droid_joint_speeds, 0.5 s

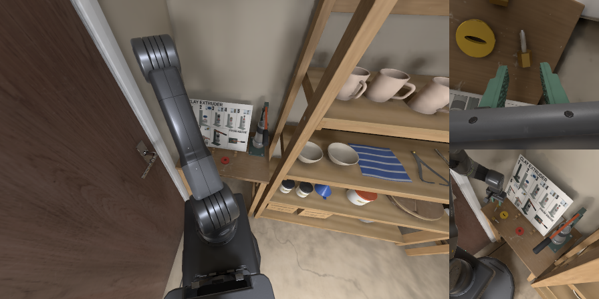R joints -19 53 92 13 34 3, 517 123 84, -1 13 -99, -10 99 13, 37. Torso joints 498. Camera -92 -10 794, 62 -9 -78, -14 -99 0

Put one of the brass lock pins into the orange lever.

[-0.03, 0.28, -0.12, 0.06, -0.15, -0.07, 0.66, 0.000]
